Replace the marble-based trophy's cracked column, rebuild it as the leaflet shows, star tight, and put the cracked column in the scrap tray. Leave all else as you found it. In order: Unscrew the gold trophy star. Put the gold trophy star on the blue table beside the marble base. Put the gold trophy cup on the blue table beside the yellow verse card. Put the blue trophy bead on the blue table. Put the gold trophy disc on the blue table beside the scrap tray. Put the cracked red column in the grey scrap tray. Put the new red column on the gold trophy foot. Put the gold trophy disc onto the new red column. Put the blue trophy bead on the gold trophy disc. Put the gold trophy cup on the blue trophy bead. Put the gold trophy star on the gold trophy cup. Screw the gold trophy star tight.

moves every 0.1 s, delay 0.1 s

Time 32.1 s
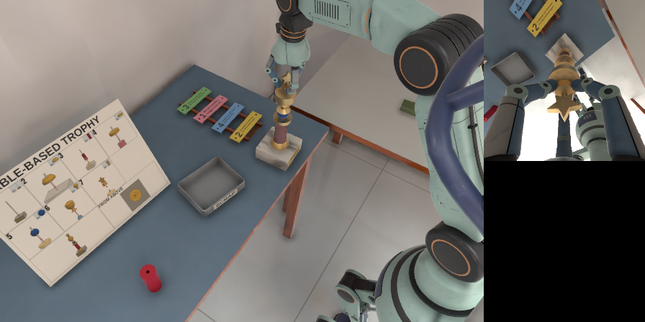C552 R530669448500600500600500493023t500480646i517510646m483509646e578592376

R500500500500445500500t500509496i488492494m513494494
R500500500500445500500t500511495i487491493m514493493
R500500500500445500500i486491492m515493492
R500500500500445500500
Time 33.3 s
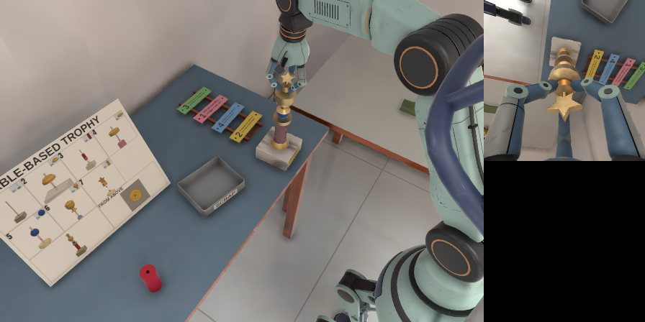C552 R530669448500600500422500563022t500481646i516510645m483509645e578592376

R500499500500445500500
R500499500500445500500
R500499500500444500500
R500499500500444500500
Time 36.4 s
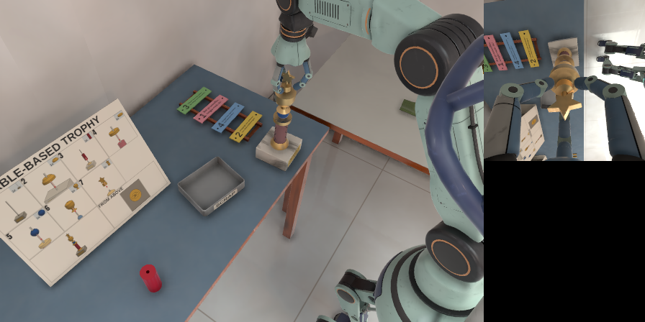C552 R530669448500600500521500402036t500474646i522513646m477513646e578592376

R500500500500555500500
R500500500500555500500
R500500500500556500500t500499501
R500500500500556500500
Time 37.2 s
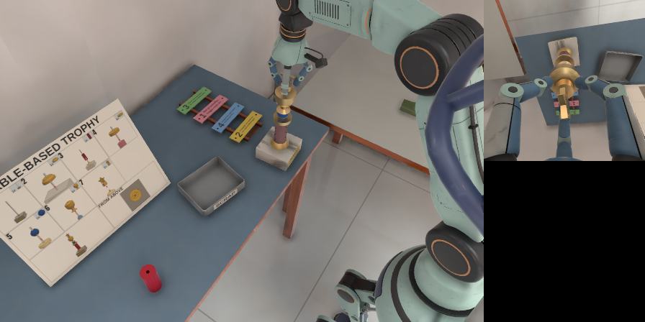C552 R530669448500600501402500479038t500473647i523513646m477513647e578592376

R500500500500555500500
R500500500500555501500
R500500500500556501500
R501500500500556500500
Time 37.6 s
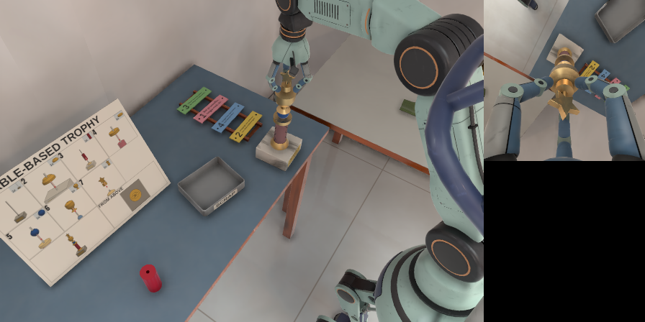C552 R530669448500600500426500567038t500473647i523513646m477513647e578592376

R500500500500556500500
R500500500500555500500
R500500500500555500500
R500500500500555500500
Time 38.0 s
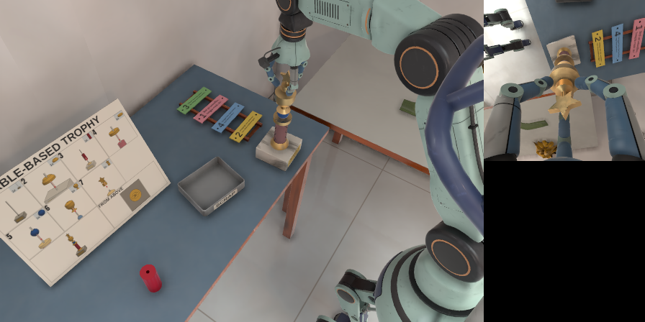C552 R530669448501600500502500600038t500473647i523513646m477513647e578592376

R500500500500555501500
R500500500500555501500
R500500500500555500500
R500500500500555500500
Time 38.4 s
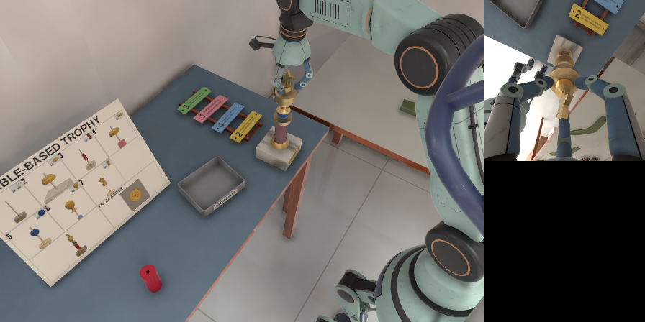C552 R530669448500600500576500565038t500473647i523513646m477513647e578592376

R500500500500556500500
R500500500500556500500
R500500500500555500500
R500500500500542500500t500511500i491495501m510495500
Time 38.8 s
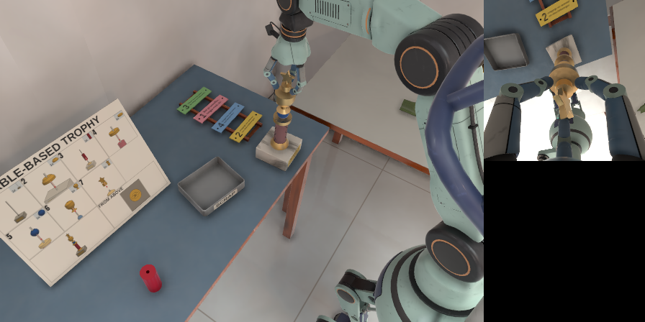C552 R530669448500600500599500486038t500473647i523513646m477513647e578592376

R500500500500521500500t500504498i497498499m505497498
Rt500505499i497498500m504498499
Rt500502499i498499499m502499499
Rt500507499i493496498m507496498
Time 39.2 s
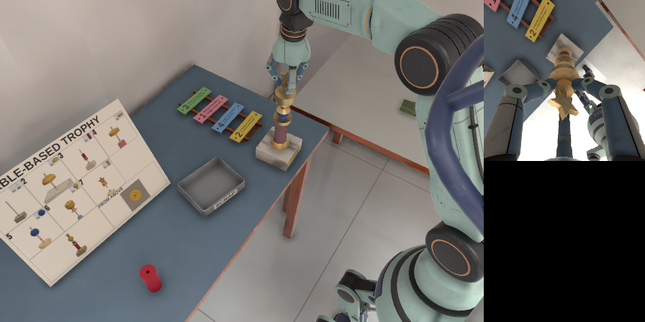C552 R530669448500600500591500458027t500479646i519511646m482511646e578592376

Rt500508498i492495497m509495497
R500500500500487500500i492495496m509495496
R500500500500465500500t500508497i490494496m510494496
R500500500500449500500t500509496i489493495m512493494
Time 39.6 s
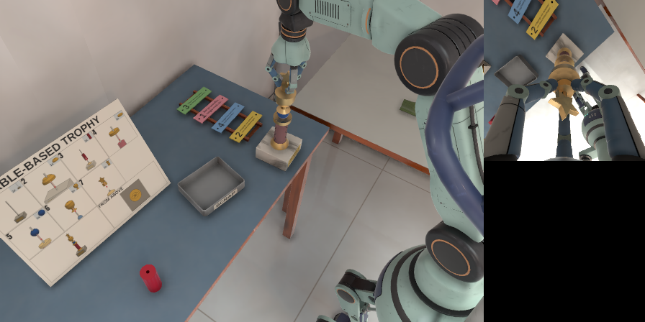C552 R530669448500600500598500482023t500480646i517510646m483510646e578592376

R500500500500445500500t500511495i488492494m513493493
R500500500500444500500t500512495i486491493m515492493
R500499500500445500500t500513494i485490491m516491491
R500499500500445500500
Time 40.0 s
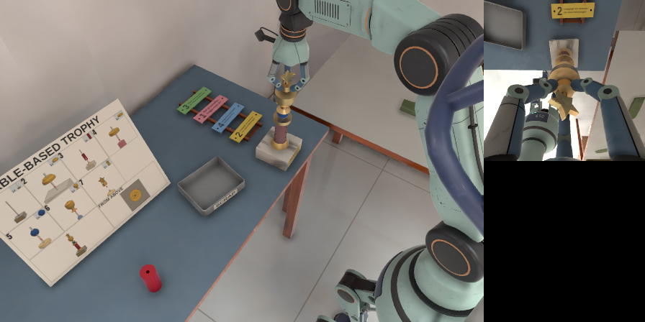C552 R530669448500600500579500562022t500481646i516510646m483509646e578592376

R500500500500445500500
R500499500500444500500i485490492
R500499500500445500500
R501499500500445500500
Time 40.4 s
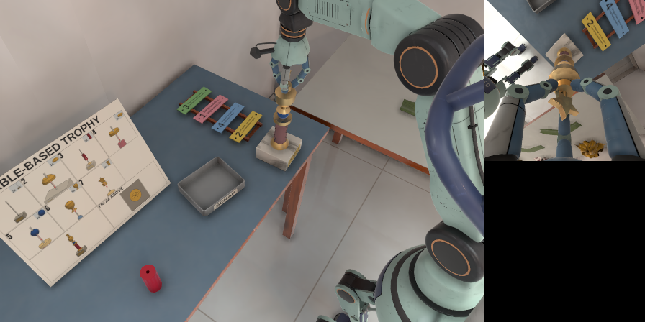C552 R530669448500600500516500599022t500481646i516510646m483509646e578592376

R501499500500445500500
R500499500500444500500
R500499500500444500500
R501499500500444500500
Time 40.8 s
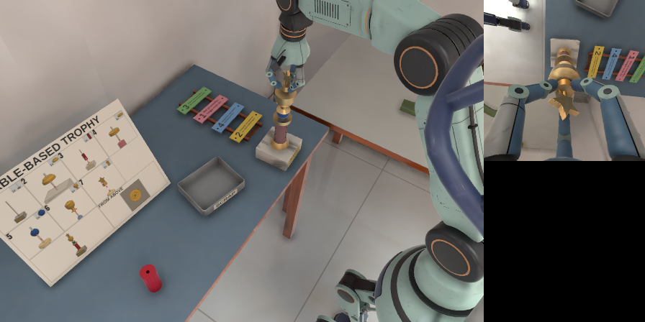C552 R530669448500600500437500578022t500481646i516510646m484509646e578592376

R501499500500445500500
R500499500500445500500
R500499500500444500500
R500499500500444500500
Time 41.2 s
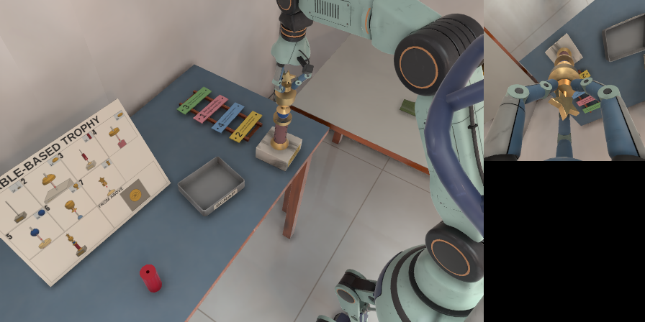C552 R530669448500600500400500494022t500481646i517510646m484509646e578592376

R500499500500445500500
R501499500501446500500
R501499500501445500500
R500499500500444500500
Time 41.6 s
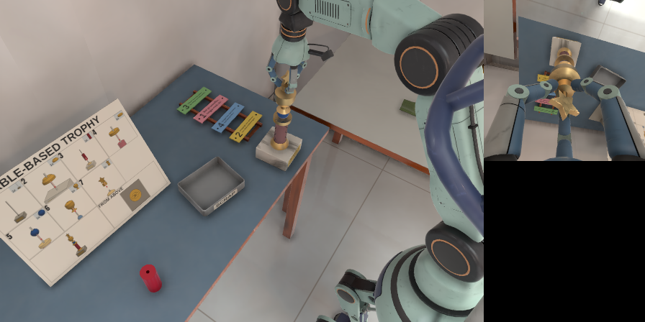C552 R530669448500600500438500422022t500481646i516510646m484509646e578592376

R500499500500444500500
R501499500500445500500
R501499500500445500500
R500499500500457500500
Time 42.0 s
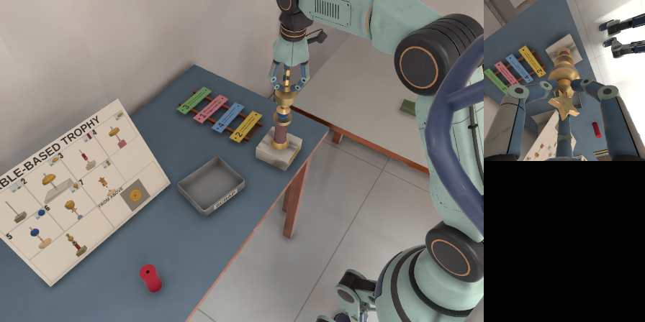C552 R530669448500600500518500402022t500481646i516510646m483509646e578592376

R500499500500480500500
hold
Ri486489492m516492492
hold
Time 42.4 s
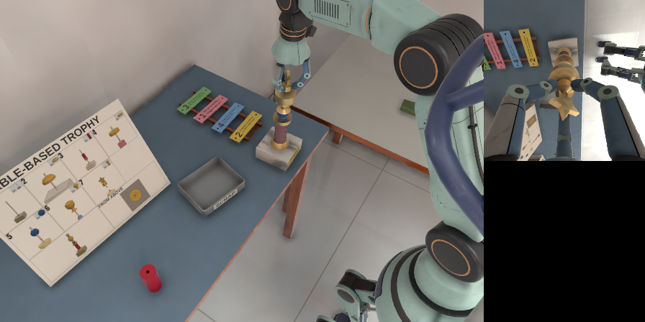C552 R530669448500600500535500407022t500481646i516510646m483509646e578592376

Rt500507497i493494496m508496496
Rt500501500i499500500m500499500
Rt500498500i502501500m498501500
Rt500496500i503502500m496502500
Rt500494500i506503500m495503500
Rt500494500m495503500
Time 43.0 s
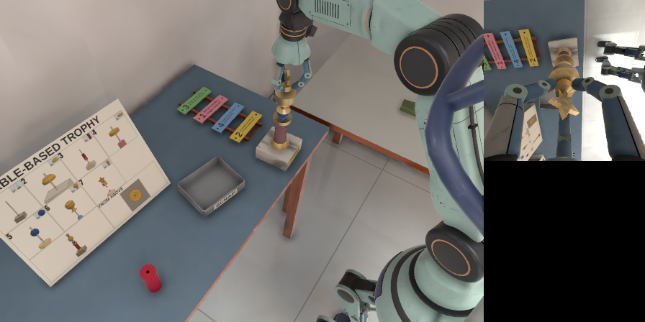C552 R530668448500600500535500406030t500477646i520512646m480512646e578592376

Rt500496500
Rt500499500
R500501500500512500500
R500501500500535500500
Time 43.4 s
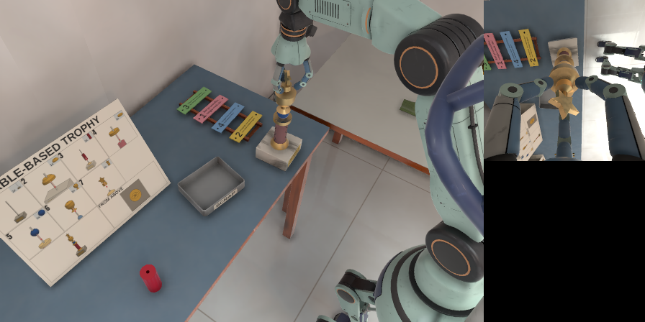C552 R530669448500600500528500404038t500473647i523514647m476514647e578592376

R500501500500550500500
R500501500500555500500
R500501500500555500500
R500500500500556500500
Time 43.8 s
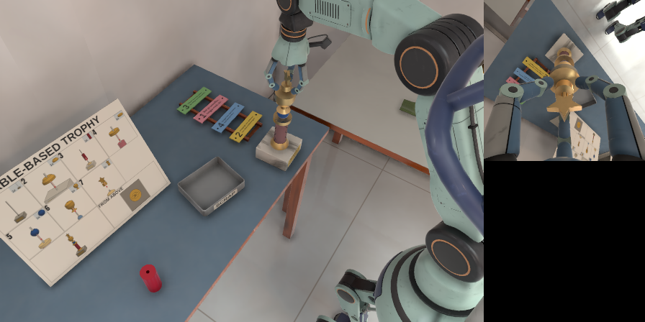C552 R530669448500600500451500413038t500473647i523514647m476514647e578592376

R500500500500556500500
R500500500500555500500
R500500500500555500500
R500500500500555500500
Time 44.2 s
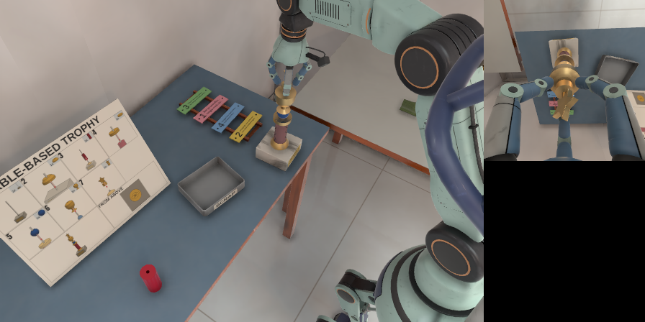C552 R530669448500600500405500469038t500473647i523514647m476514647e578592376

R500500500500555500500
R500500500500555500500
R500500500500556500500
R500500500500555500500
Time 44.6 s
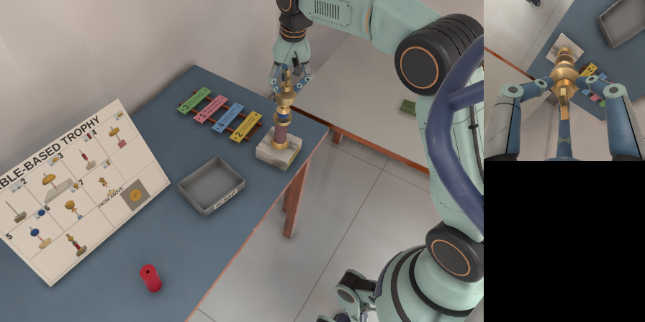C552 R530669448500600501414500551038t500473647i523514647m476514647e578592376

R500500500500555500500
R500500500500555501500
R500500500500555501500
R500500500500556500500
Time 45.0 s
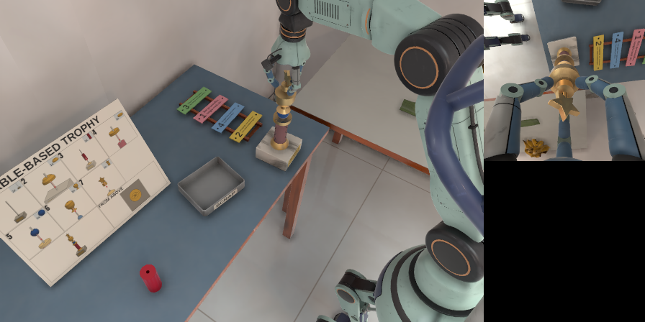C552 R530669448500600500491500600038t500473647i523514647m476514647e578592376

R500500500500556500500
R500500500500555500500
R500500500500556500500
R500500500500555500500
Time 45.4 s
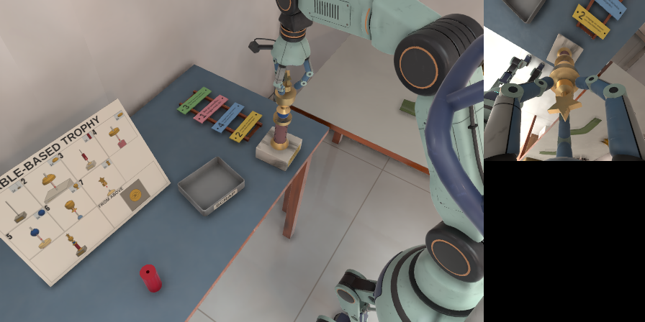C552 R530669448500600500561500579038t500473647i523514647m476514647e578592376

R500500500500555500500
R500500500500555500500
R500500500501556500500
R500500500501556500500
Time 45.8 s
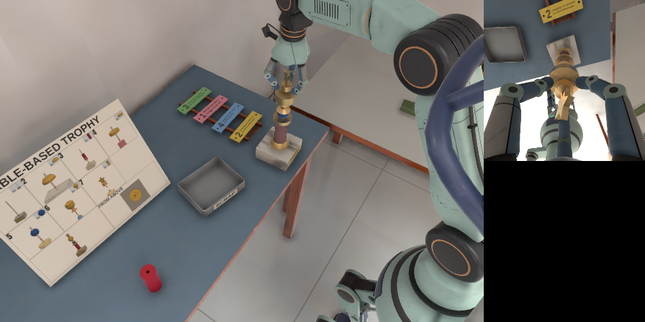C552 R530669448500600500600500496038t500473647i523514647m476514647e578592376

R500500500500542500500t500511500i490494500m510494500
R500500500500520500500t500503499i496497499m504498499
Rt500504500i496498500m503498500
R500500500500500500500i495497500m505497500
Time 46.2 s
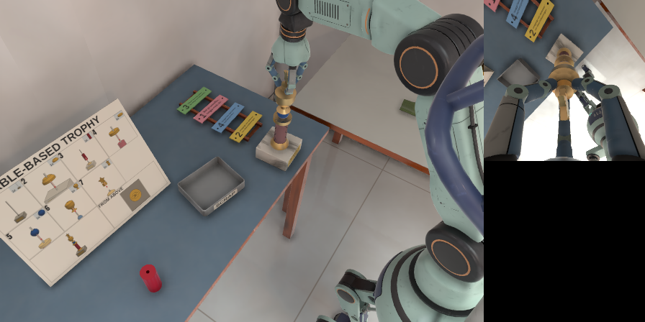C552 R530669448500600500591500458028t500478646i518511646m481511646e578592376

Rt500499500i496498500m504498500
Rt500499500
R500500500500487500500t500505498i495497497m505497497
R500500500500465500500t500510497i489493494m511494494
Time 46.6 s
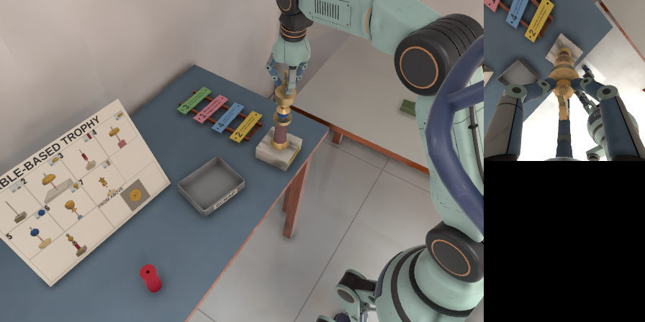C552 R530669448500600500594500465025t500478646i517510647m482509647e578592376

R500500500500450500500t500514494i483490490m517491490
R500499500500446500500
R500499500500445500500
R500499500500444500500
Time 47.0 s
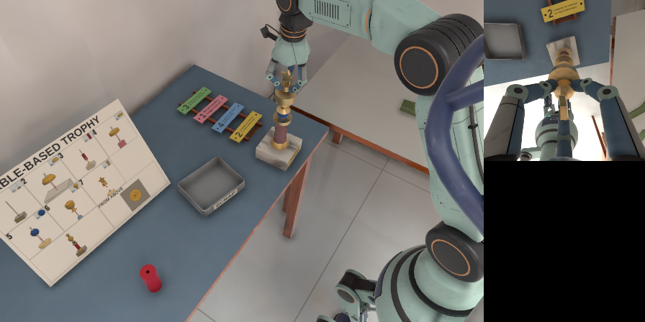C552 R530669448500600500590500543022t500480646i516510646m483508646e578592376

R500499500500444500500m516493492
R500499500500444500500
R500499499500445500500
R500499499500446500500
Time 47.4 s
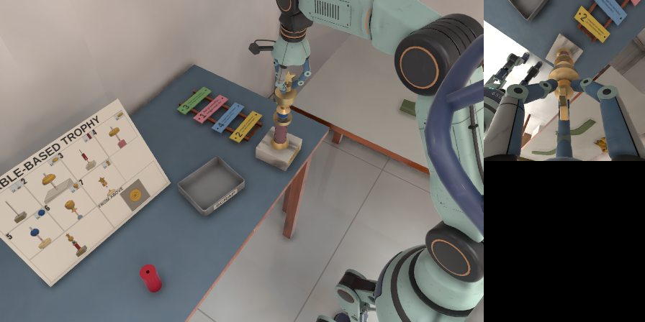C552 R530669448500600500527500596022t500480646i516510646m483509646e578592376

R500499500499445500500
R500499500499444499500
R500499500500444500500
R501499499500444500500
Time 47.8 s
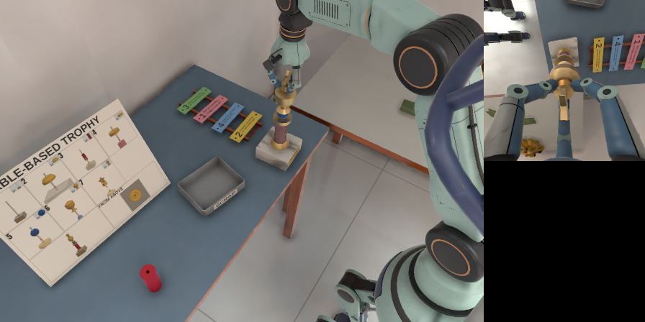C552 R530669448500600500446500584022t500480646i516510646m483509646e578592376

R501499500500445500500
R500499500500445500500
R501499500500444500500
R501499500500445500500
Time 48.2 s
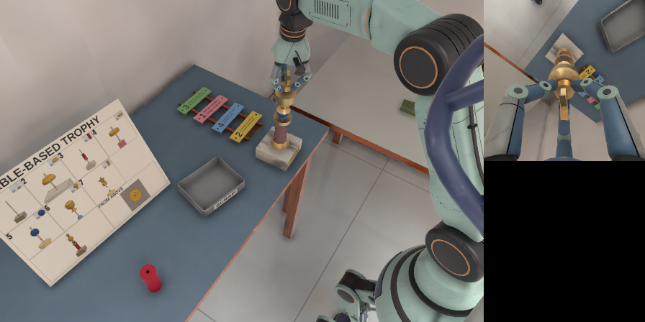C552 R530669448500600500401500515022t500481646i516511646m483509646e578592376

R501499500500444500500
R501499500500445500500
R501499500501445500500
R501499500501444500500
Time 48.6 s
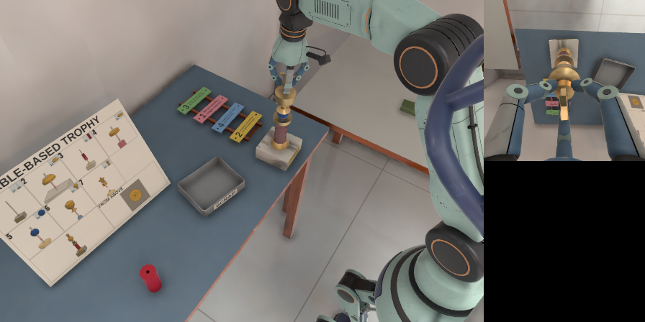C552 R530669448500600500423500436022t500481646i516511646m483509646e578592376

R501499500500444500500
R500499500500445500500
R500499500500445500500i484488490m517493491
R501499500500444500500
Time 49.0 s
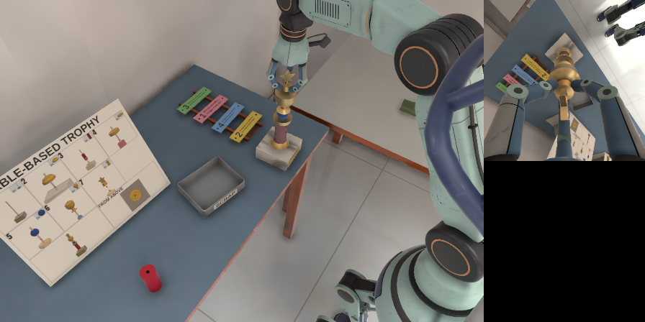C552 R530669448500600500497500400022t500481646i516511646m483509646e578592376

R500499500501458500500
R500499500501480500500
Ri485489491
hold
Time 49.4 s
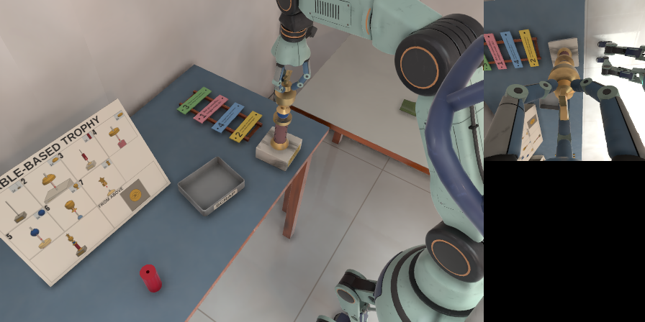C552 R530669448500600500535500406022t500481646i516510646m484509646e578592376

R500499500500500500500
Rt500506498i492494496m509497496
Rt500501500i499500500m500500501
Rt500498500i502501500m498501500
Rt500496500i503502500m496502500
Rt500494499i506503499m495503499
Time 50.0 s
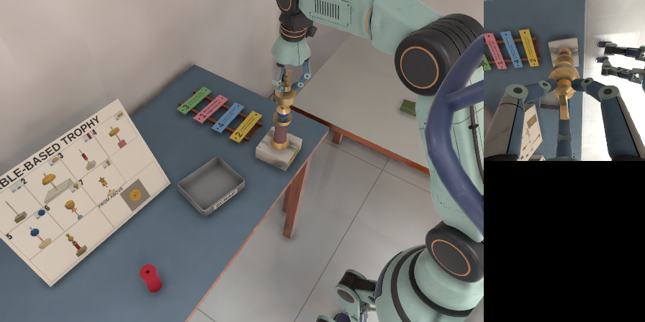C552 R530669448500600500535500406027t500478646i518512647m481510647e578592376

Rt500494500i506503500m495503500
Rt500497500i504501500
Rt500499501
R500500500500513500500
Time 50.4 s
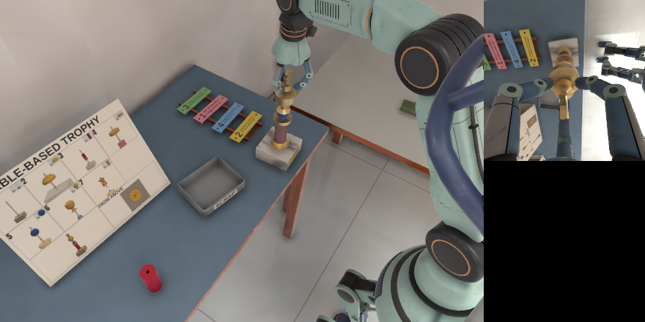C552 R530669448500600500535500406038t500473646i523514647m477513646e578592376

R500500500500535500500
R500500500500550500500
R500500500500555500500
R500500500500555500500
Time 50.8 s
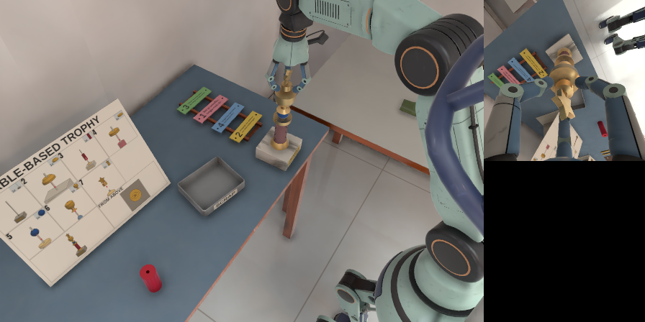C552 R530669448500600501471501404038t500473647i523513647m477513646e578592376

R500500500500556500500
R500500500500556500500
R500500500500555500500
R500500500500555500500
